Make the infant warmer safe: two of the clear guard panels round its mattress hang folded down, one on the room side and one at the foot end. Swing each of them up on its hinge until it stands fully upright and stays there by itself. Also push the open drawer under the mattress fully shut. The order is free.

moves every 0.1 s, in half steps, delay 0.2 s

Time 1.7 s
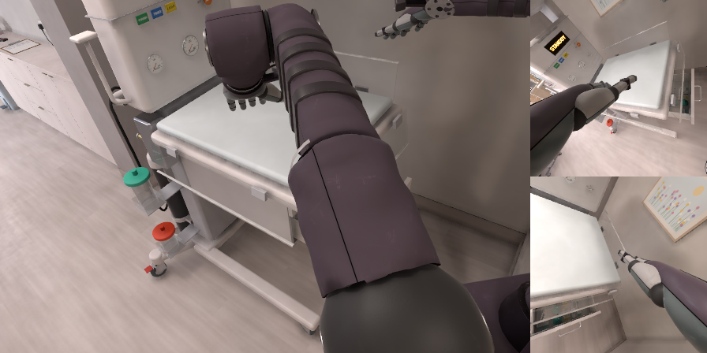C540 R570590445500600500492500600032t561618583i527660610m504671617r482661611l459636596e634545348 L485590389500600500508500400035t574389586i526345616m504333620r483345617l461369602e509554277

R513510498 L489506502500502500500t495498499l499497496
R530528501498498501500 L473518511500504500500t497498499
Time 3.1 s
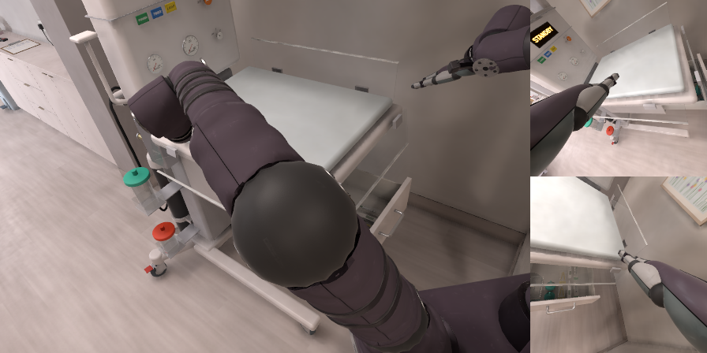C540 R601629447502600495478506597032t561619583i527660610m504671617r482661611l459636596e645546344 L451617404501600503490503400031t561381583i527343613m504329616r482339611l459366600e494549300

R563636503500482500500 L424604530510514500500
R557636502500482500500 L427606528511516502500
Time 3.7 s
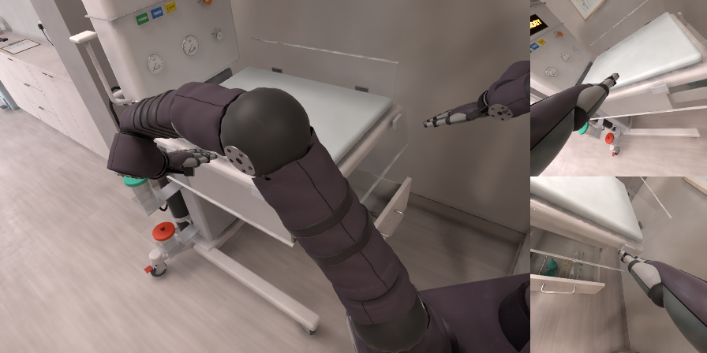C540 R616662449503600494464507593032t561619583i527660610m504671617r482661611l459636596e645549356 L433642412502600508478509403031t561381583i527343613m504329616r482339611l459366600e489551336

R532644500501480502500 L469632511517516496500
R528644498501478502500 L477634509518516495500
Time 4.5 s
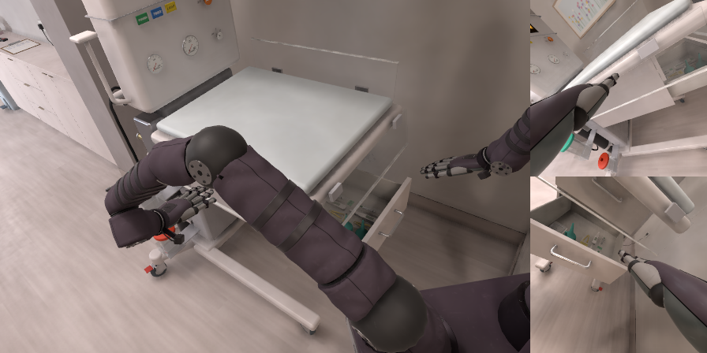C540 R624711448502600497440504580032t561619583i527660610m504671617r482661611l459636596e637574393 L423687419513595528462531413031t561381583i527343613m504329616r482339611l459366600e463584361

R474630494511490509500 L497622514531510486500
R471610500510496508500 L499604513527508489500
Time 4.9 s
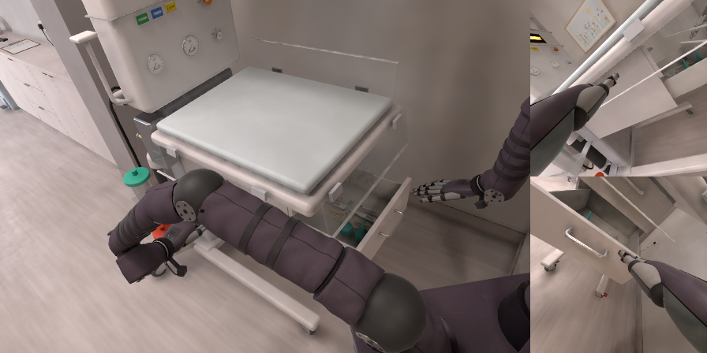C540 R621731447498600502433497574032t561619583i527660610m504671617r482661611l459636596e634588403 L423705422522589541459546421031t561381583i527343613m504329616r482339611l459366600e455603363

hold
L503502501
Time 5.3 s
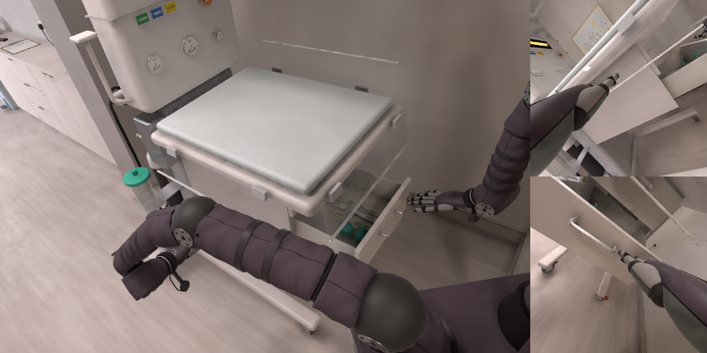C540 R618741448495600505433493574032t561619583i527660610m504671617r482661611l459636596e632598408 L423714423527584548459555427031t561381583i527343613m504329616r482339611l459366600e450615362

hold
hold
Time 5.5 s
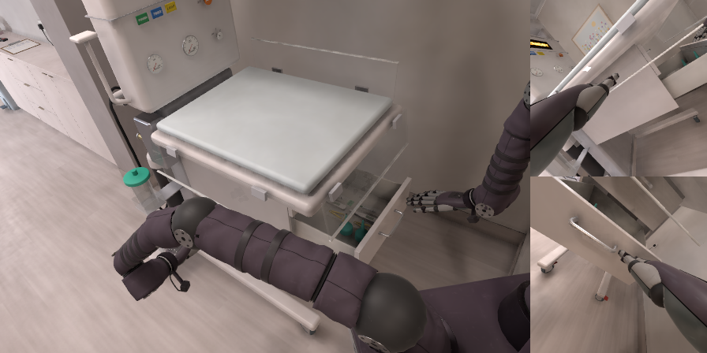C540 R618741448495600505433493574032t561619583i527660610m504671617r482661611l459636596e632598408 L423714423527584548459555427031t561381583i527343613m504329616r482339611l459366600e450615362

hold
R503496498 L503496498
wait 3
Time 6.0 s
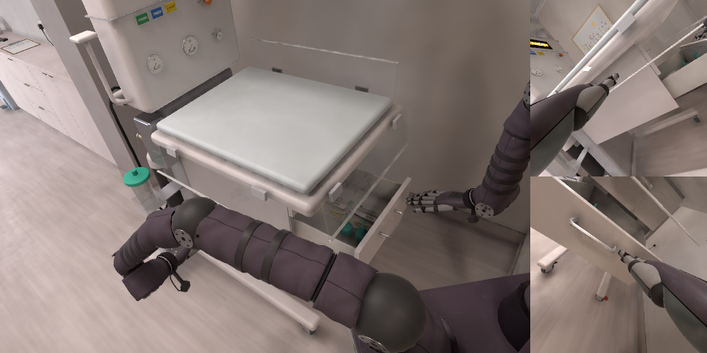C540 R618741448495600505433493574032t561619583i527660610m504671617r482661611l459636596e632598408 L423714423527584548460555427031t561381583i527343613m504329616r482339611l459366600e450615362

R500498500 L502498499
R488498508 L503510501503500498500
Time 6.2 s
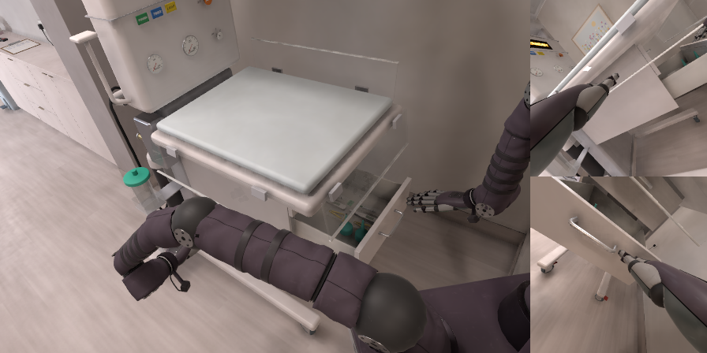C540 R618740448495600505433493574032t561619583i527660610m504671617r482661611l459636596e632598408 L423714423527584548459555427031t561381583i527343613m504329616r482339611l459366600e450615362

R475498520 L505526504508500497500
R463500528501500502500 L508548509514498493500
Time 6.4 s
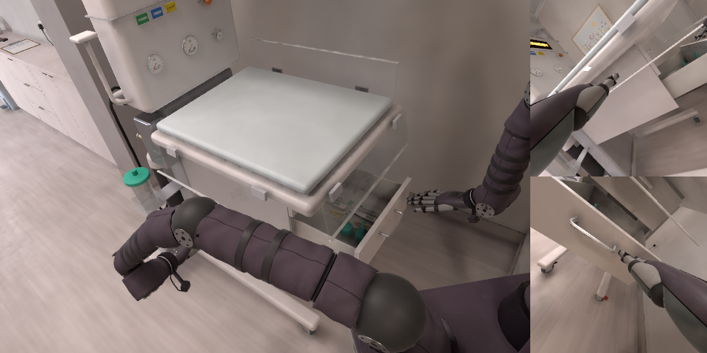C540 R618740448495600505433493574032t561619583i527660610m504671617r482661611l459636596e632598408 L423714423527584548459555427031t561381583i527343613m504329616r482339611l459366600e450615362

R456504535503500505500 L512566514519498489500
R446510544508498509500m501501498 L517578522524500489500
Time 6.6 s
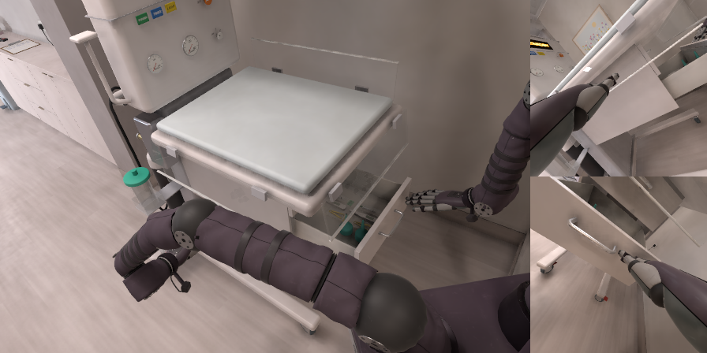C540 R617740449495600505433493574032t561619583i527660610m504671617r482661611l459636596e631598408 L423715424527583549460556427031t561381583i527343613m504329616r482339611l459366600e450617362

R433518555513498513500m501504495 L522584529527500486500
R423528565518500516500m501502497 L528582537529500485500
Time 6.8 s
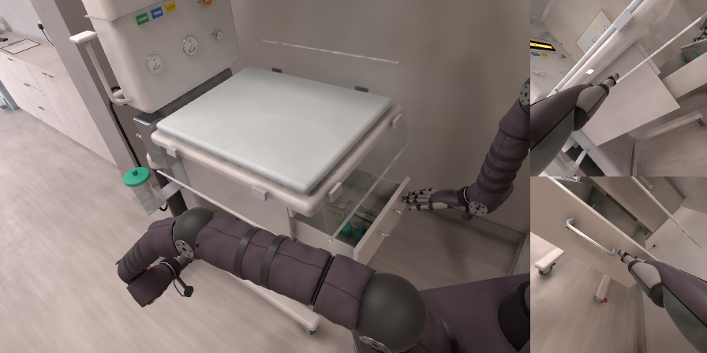C540 R613741452494600506433492574030t561619583i527660610m504668619r482661611l459636596e629600409 L425721425530579554462562431031t561381583i527343613m504329616r482339611l459366600e448628360

R412534573524500520500m501503496e470580523 L532578543530498484500
R404538580527500525500m501503496e473596524 L539566551529498485500
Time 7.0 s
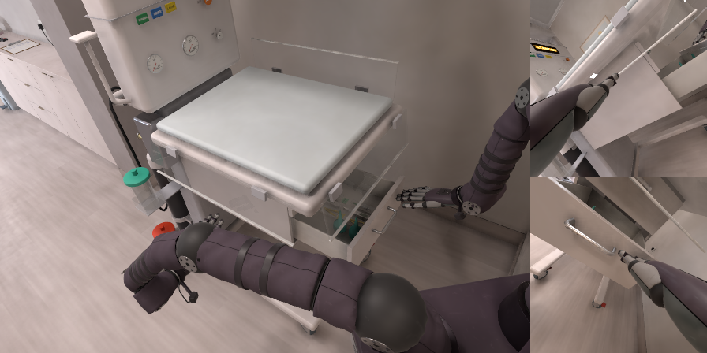C540 R609742456492599509433488574030t561619583i527660610m503668619r482661611l459636596e629602410 L426726427532575558464566434031t561381583i527343613m504329616r482339611l459366600e448634360

R403542581531498527500e476610521 L547554558527498486500
R402540584531498527500 L553538563522498490500
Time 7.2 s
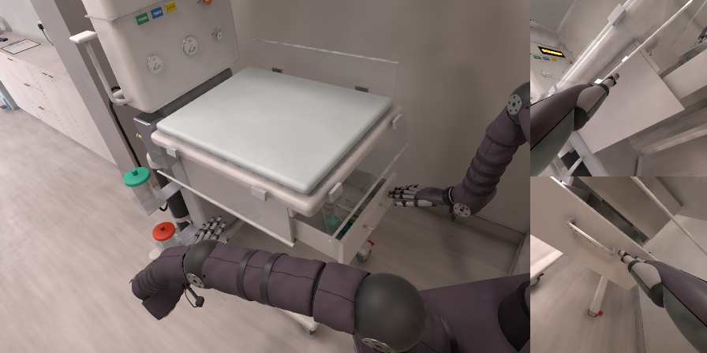C540 R603744461487598514434481573030t561619583i527660610m504668619r482661611l459636596e627607411 L428733431536569563467573440031t561381583i527343613m504329616r482339611l459366600e449646358

R402536584530500526500 L554522565517498493500
R399524583522500519500 L553502560
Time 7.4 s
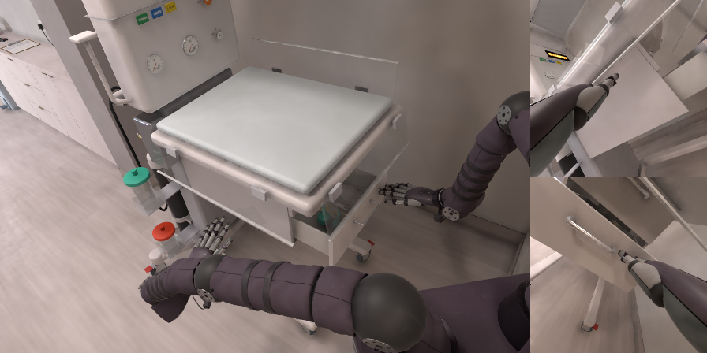C540 R593749470478595524436468570030t561619583i527660610m504668618r482661611l459636596e624619414 L433738437539561569471579447031t561381583i527343613m504329616r482339611l459366600e454662358

R403514581513500513500m502504496 L550484555
R412504573 L544472550502500499500
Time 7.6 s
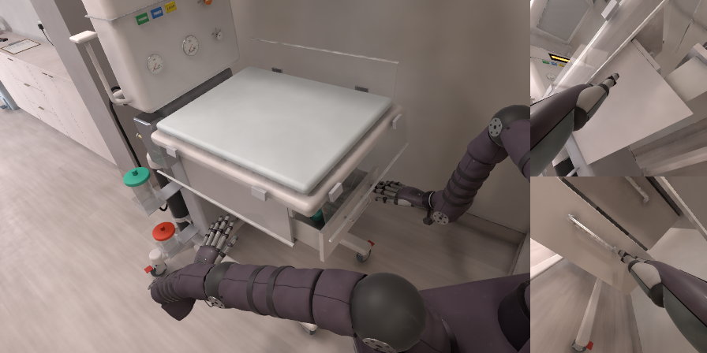C540 R585751477472591531439458567030t561619583i527660610m504668618r482661611l459636596e622628415 L437740443540557572473582450031t561381583i527343613m504329616r482339611l459366600e456665360

R425498561504500502500m502505495 L540466545
R442496547m502504495 L536466538
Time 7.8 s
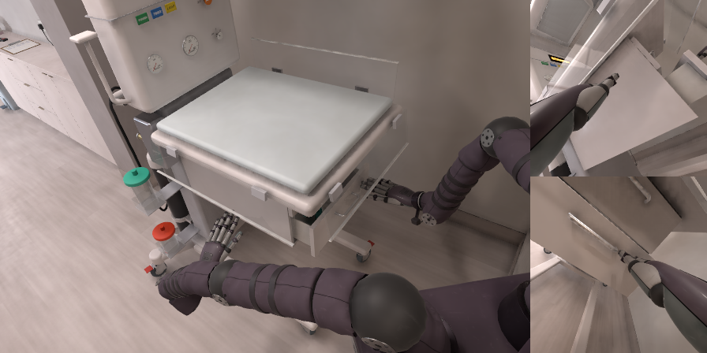C540 R577753484469589534440454566031t561619583i527660610m504669618r482661611l459636596e619632414 L441739447539556573473583451031t561381583i527343613m504329616r482339611l459366600e456662362

R457498537 L531466532
R468498527m501503496 L525464526
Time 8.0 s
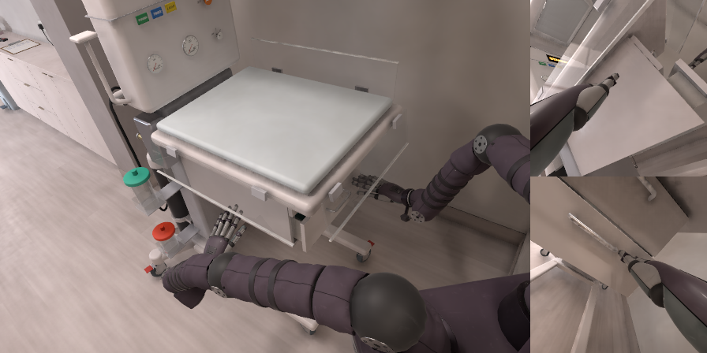C540 R571753489468589534441453566032t561619583i527660610m505671616r482661611l459636596e616635414 L444736451540556573473583451031t561381583i527343613m504329616r482339611l459366600e456658365

R475498520 L520464518
R485496513 L506464505e497464514
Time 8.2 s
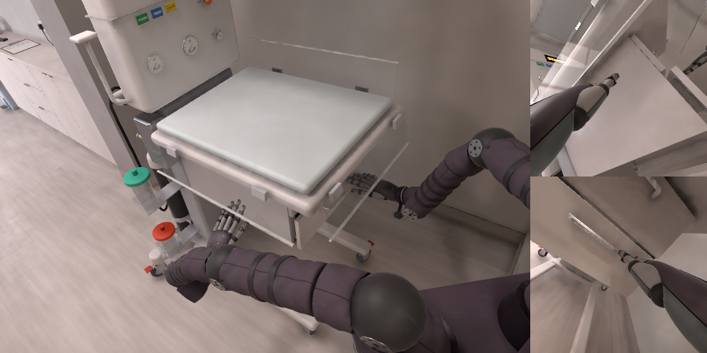C540 R568753492468588534441453566032t561619583i527660610m505671616r482661611l459636596e615636414 L446734453540556573473583451031t561381583i527343613m504329616r482339611l459366600e456656366

R495498503503500501500m499500500 L495466489
R505494497506500505500m499497503 L482470474
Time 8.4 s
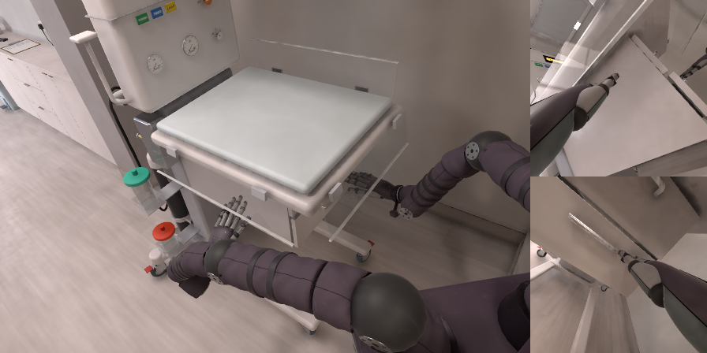C540 R566753494468588535441453566033t561619583i527660610m505673613r482661611l459636596e614637414 L447732455540556573473583451031t561381583i527343613m504329616r482339611l459366600e455653367

R512490492513500513500m499497504 L474474465
R520480486522500521500 L467478455
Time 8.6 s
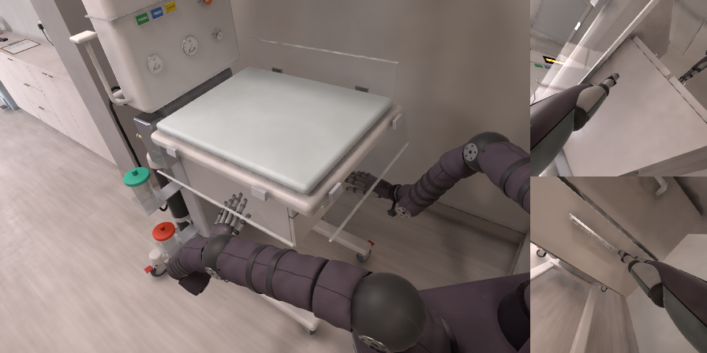C540 R565752494468588535441453565033t561619583i527660610m506674613r482661611l459636596e613638414 L447729455540556573473583451031t561381583i527343613m504329616r482339611l459366600e455649368

R528468484529500529500 L461476449
R528454481534498532500 L456474446
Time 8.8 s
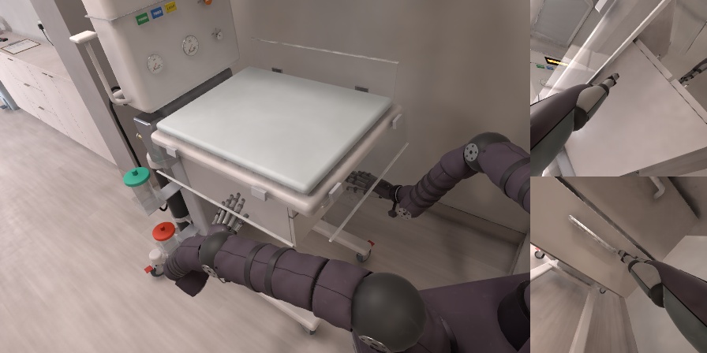C540 R565752494465586538442448563032t561619583i527660610m505671616r482661611l459636596e615639414 L445727452540556572473583451030t561381583i527343613m504330617r482340611l459366600e453647366

R528442484535498534500 L453472442m501499498r500499499
R529430482535498534500 L452464441
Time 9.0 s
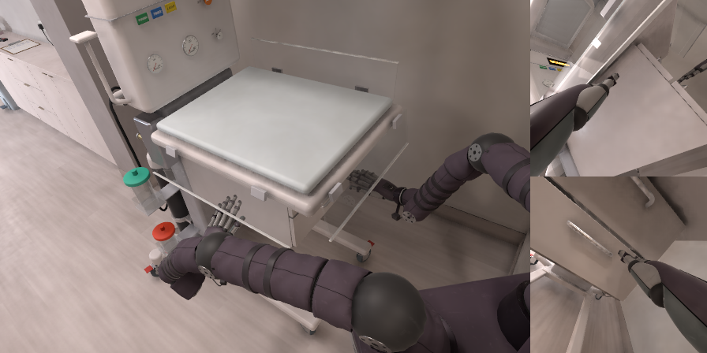C540 R567750493461581543445442560032t561619583i527660610m505671616r482661611l459636596e617639414 L442726449540556572473583451030t561381583i527343613m504330618r482340612l459366600e452646365

R534420479533498531500 L454456440m500498497
R546422468523498523500 L455446441
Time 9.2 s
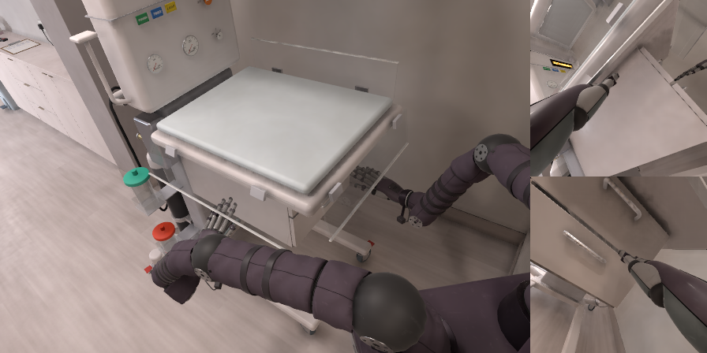C540 R568745492454573551451432554031t561619583i527660610m505671616r482661611l459636596e621641414 L439724445540556572473583451030t561381583i527343613m504331618r482339611l459366600e451644363

R557426456515498514500e541452503 L456438443500500500500
R561440451508498509500e537444501 L457430444498500501500m499497496
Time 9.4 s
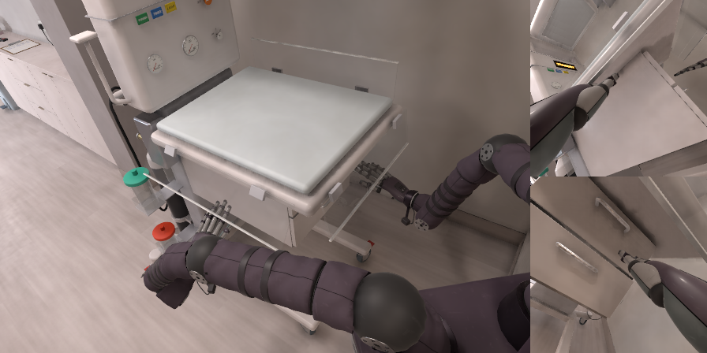C540 R571737491447562558458421545031t561619583i527660610m505671616r482661611l459636596e626639414 L434721439540556572473583450029t561381583i527343613m505332618r482339611l459366600e448640359

R562454448 L458426446495500503500m499496496
R565466446 L463418450493500505500m499496496
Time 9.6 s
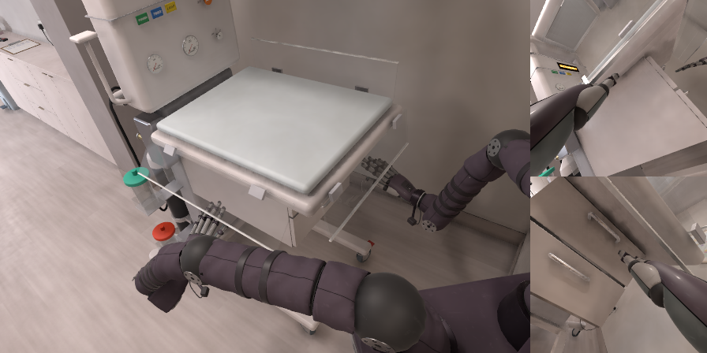C540 R575731488444557560461418542031t561619583i527660610m505671616r482661611l459636596e630635414 L430716435540557572473582450029t561381583i527343613m505332619r482339611l459366600e447636357

R570470443 L470412455490500507500m499496495
R576462438m499501498 L474404462489500505500m499496495
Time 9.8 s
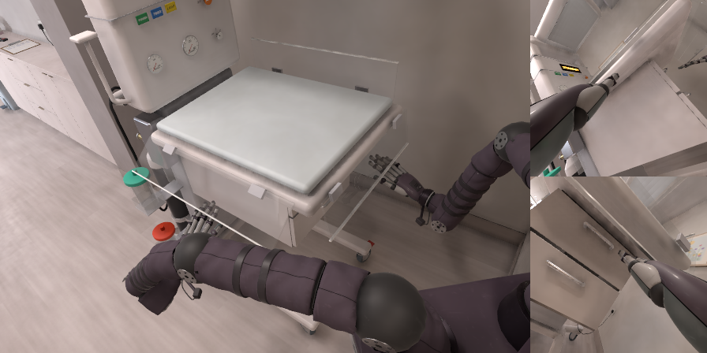C540 R579729485444556561461417541031t561619583i527660610m505671616r482661611l459636596e631633414 L428712431539558572472582449029t561381583i527343613m505331618r482339611l459366600e446633356

R582452432 L480400467487502506500e511400495
R585436430 L486398473486502507500m499495494e518398498
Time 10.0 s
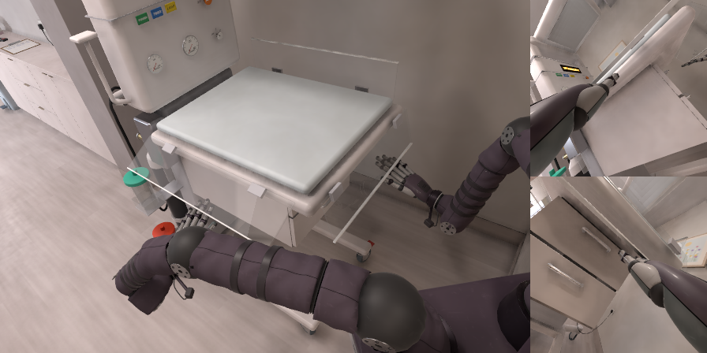C540 R585726479443556560461417541031t561619583i527660610m505669618r482661611l459636596e636627414 L424705427537561569471579446030t561381583i527343613m504331618r482339611l459366600e446621354

R584420431498500501500m500504495 L490396478484500509500e526394499
R579404431496500498500 L497394485482500510500
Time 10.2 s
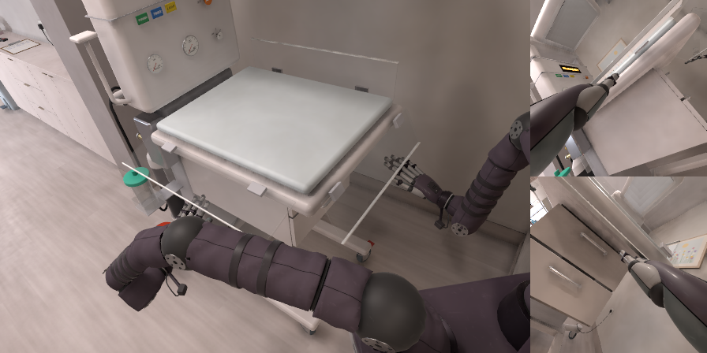C540 R590724475444556560461417541030t561619583i527660610m504668619r482661611l459636596e638625413 L423699425537564568469577444030t561381583i527343613m504330617r482339611l459366600e446617354

R573390436491500494500 L503390493482500510500
R562374445488498489500m499504495e518348449 L510390500481500511500m499494493
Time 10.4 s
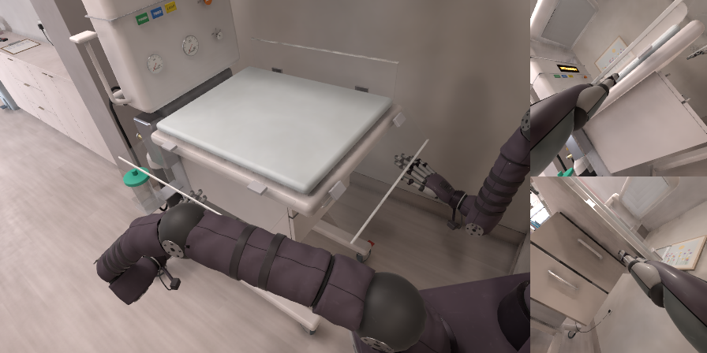C540 R598717468444557560461418541030t561619583i527660610m504668619r482661611l459636596e643614411 L421690423535569563467572439030t561381583i527343613m504331618r482339611l459366600e449604354

R551364453485498486500m499505495e507334432 L517392510481500511500m500492490
R535354466482500484500e496324413 L522398519481500511500m500490489
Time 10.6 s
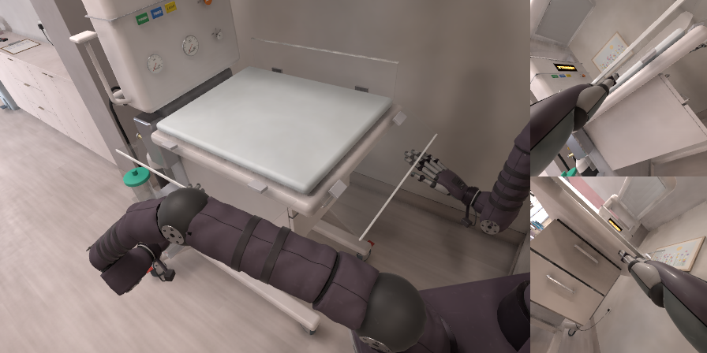C540 R602710465445559559460419543030t561619583i527660610m504668619r482661611l459636596e644609409 L421684422533573560465569436029t561381583i527343613m504333620r482339611l459366600e451600354

R521350478480500482500m500505494e492322392 L530404526481500511500m500490488
R504346492476500480500e485328372 L534412532481500511500m499489487
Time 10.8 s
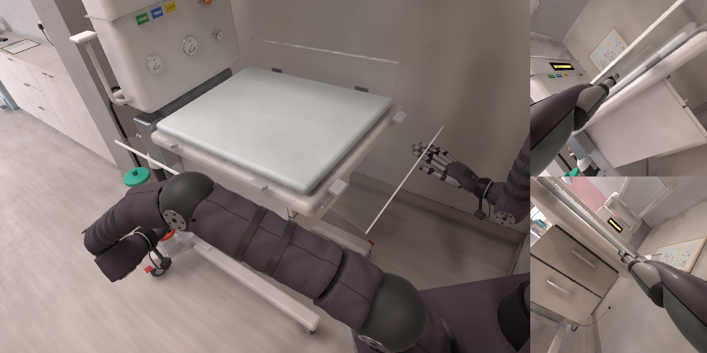C540 R606701461447563556456423546031t561619583i527660610m504669618r482661611l459636596e645596405 L422676423530577556463563432028t561381583i527343613m504334621r482339611l459366600e455591354

R491346504475500478500 L538422535482500510500
R472352519474500476500i500499500m499507491 L538436537486500507500m500490487
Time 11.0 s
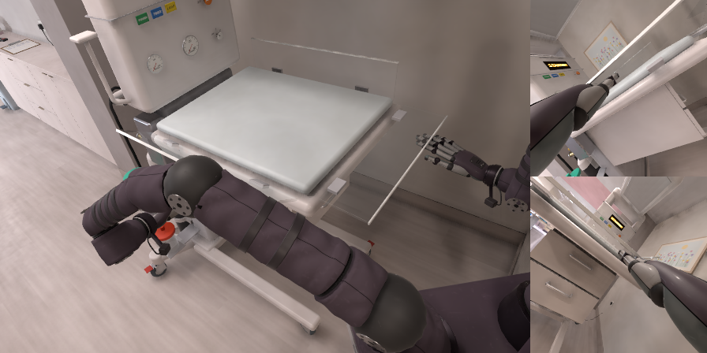C540 R609687458452571551451430552030t561619583i527659610m504668620r482660611l459636596e644575392 L424667425527582550461557428029t561381583i527343613m504333620r482339611l459366600e462580354

R458364531476500475500m499509489 L538452537489500505500
R448388541481500479500i500500499 L534466535493502505500
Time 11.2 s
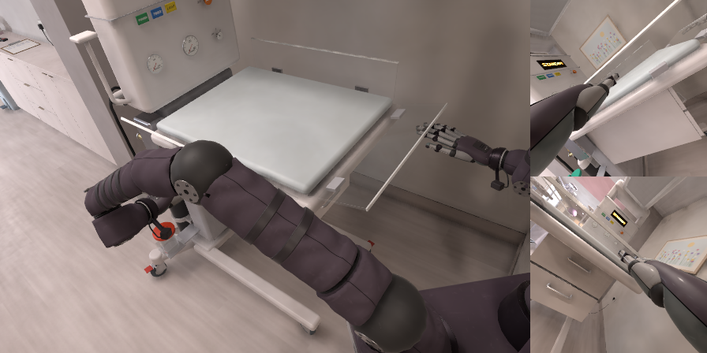C540 R608676458456578546447437557029t561619583i527659611m504666621r482661611l459636596e642563381 L427662427525586545459552425031t561381583i527343613m503329616r482339611l459366600e466575353

R444412546484500484500i500501499 L531478532495502503500m502496494
R447438543490500490500m500510488 L526486528m502496495
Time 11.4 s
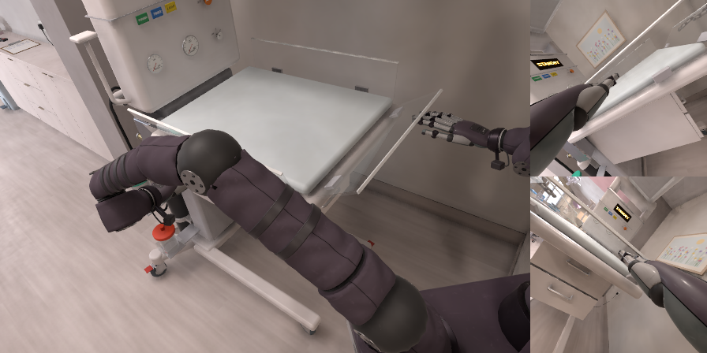C540 R605666460462584540443445561028t561619583i527658611m504666621r482661611l459636596e641557372 L429658430523587543459549423033t561381583i527343613m503325610r482339611l459366600e469573354

R454460539m500509489 L523490523
R463476530498500497500m500507491 L520494518m501499498
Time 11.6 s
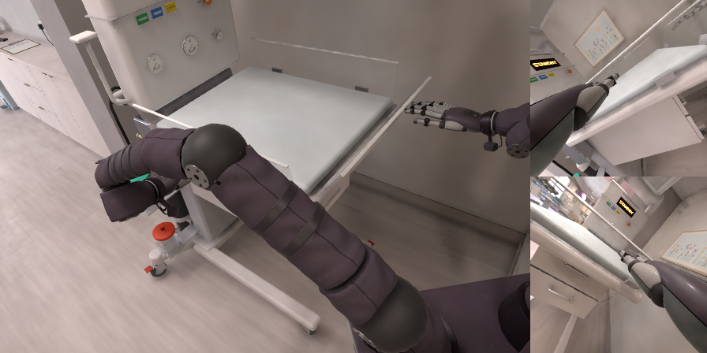C540 R601659464466587535440451563030t561619583i527659610m503669618r482661611l459636596e640554369 L432656433523588542458548423034t561381583i527343613m503323608r482339611l459366600e470572354

R470488523m501506492 L516496513m500507509
R481494515m501505493 L511496509m499508510
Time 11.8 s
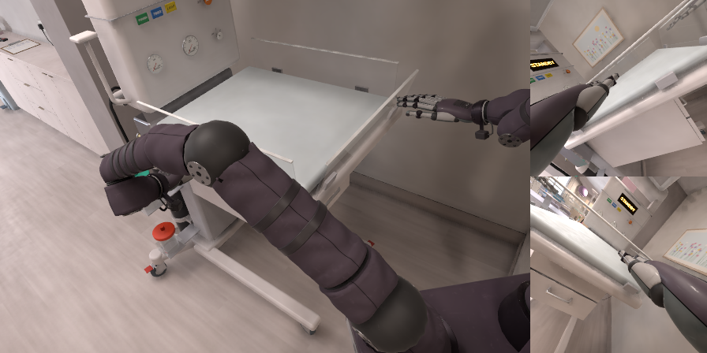C540 R598657466467588534440452564032t561619583i527659610m503673613r482661611l459636596e639554369 L433656434523588541458547423035t561381583i527343613m505320605r482339611l459366600e470571354

Rm501498504 Lm499506508
Rm500494509
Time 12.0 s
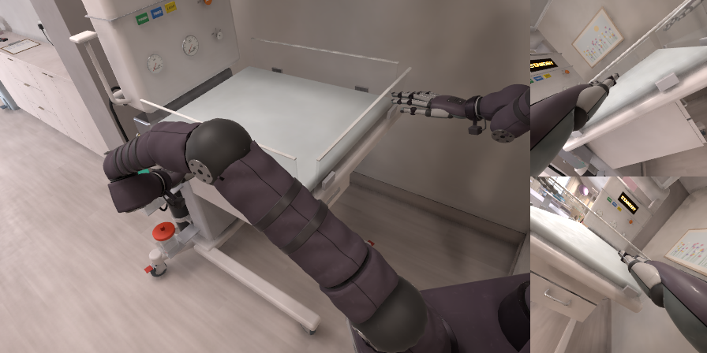C540 R595656469467588534440453564034t561619583i527659610m504677608r482661611l459636596e638554370 L434656436523588541458547423034t561381583i527343613m505323608r482339611l459366600e471571355

Rm500492510 Lm500501502
Rm500496504
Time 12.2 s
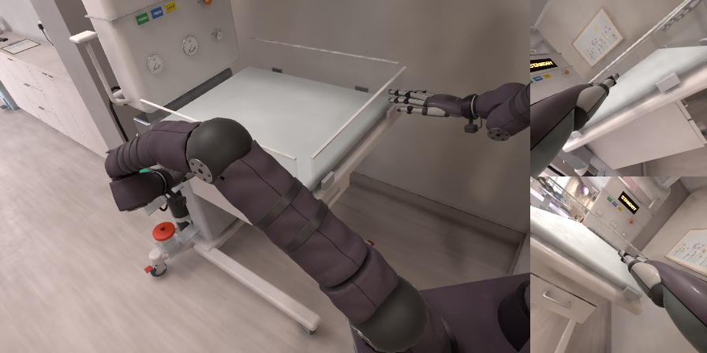C540 R594656470468588534439453564035t561619583i527659610m504679606r482661611l459636596e638555370 L435656436523588541458547423031t561381583i527343613m504328615r482339611l459366600e471571355

Rm500498502
hold
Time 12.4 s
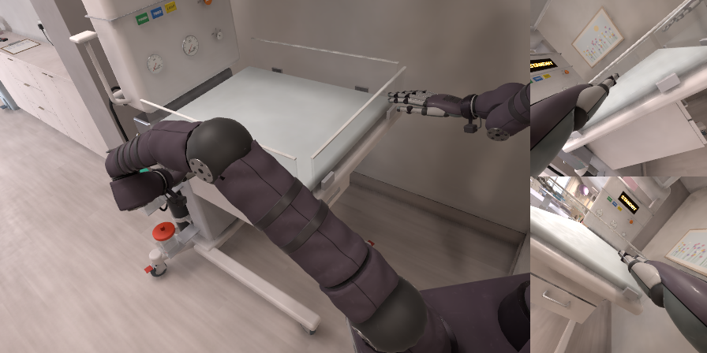C540 R594656470468588534439453564032t561619583i527659610m504671615r482661611l459636596e637555371 L435656437523588541458547423031t561381583i527343613m504329616r482339611l459366600e471571355

hold
hold
R503498498
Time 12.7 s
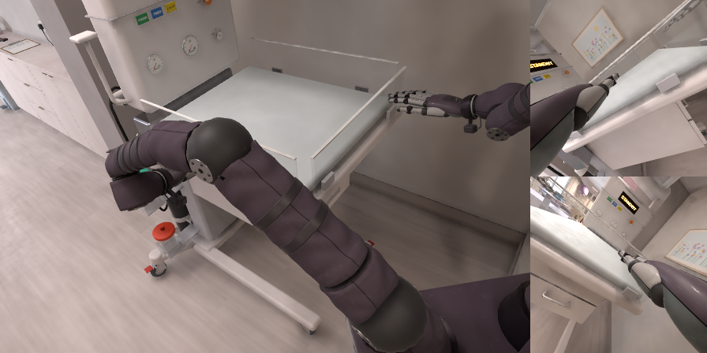C540 R594656470468588534439453564031t561619583i527659610m504670616r482661611l459636596e637555371 L435656437523588541458547423031t561381583i527343613m504329616r482339611l459366600e471571355

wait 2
R517496486 L489496483
R532492473 L476492468
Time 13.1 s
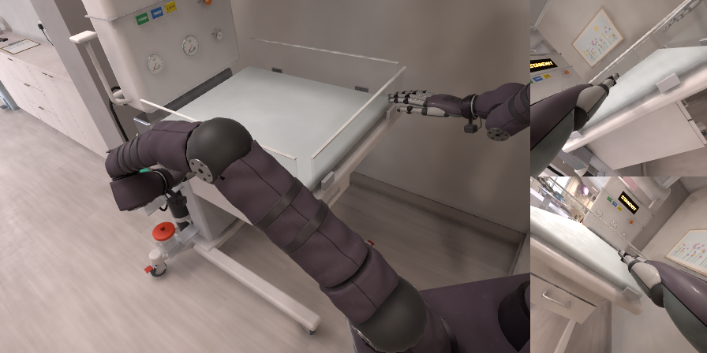C540 R594656470468588534439453564031t561619583i527659610m504670616r482661611l459636596e637555371 L435656437523588541458547423031t561381583i527343613m504329616r482339611l459366600e471571355

R555488453 L457488444
R571484437 L443484427
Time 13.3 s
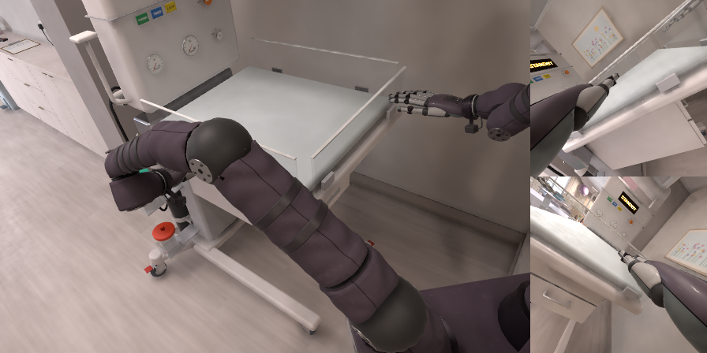C540 R595656469468588534439453564031t561619583i527659610m504670616r482661611l459636596e638555370 L434656436523588541458547423031t561381583i527343613m504329616r482339611l459366600e471571355

R582484429 L432482415
R584484428 L430482412
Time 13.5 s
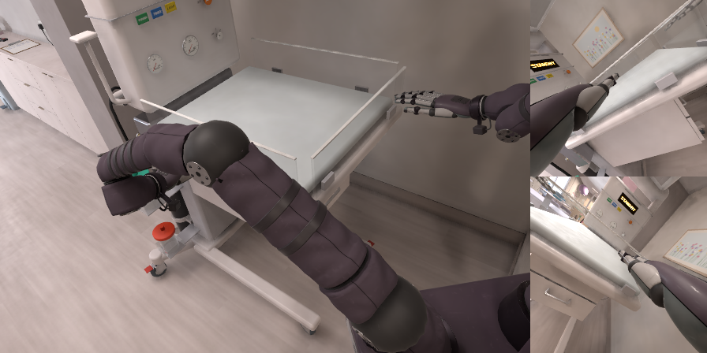C540 R599655466468588534439453564031t561619583i527659610m504670616r482661611l459636596e640554367 L431655432523588541457547423031t561381583i527343613m504329616r482339611l459366600e470571354

R575486436 L440484422
R562488448 L453488438
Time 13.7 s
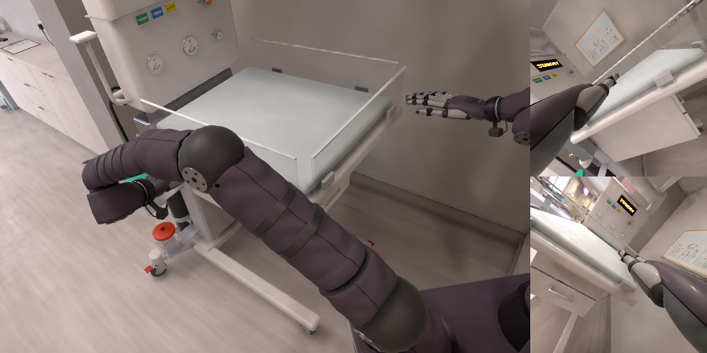C540 R607653458468588535440453564031t561619583i527659610m504670616r482661611l459636596e646551360 L424653423523588541458547423031t561381583i527343613m504329616r482339611l459366600e467572351

R540492466 L470492460
hold
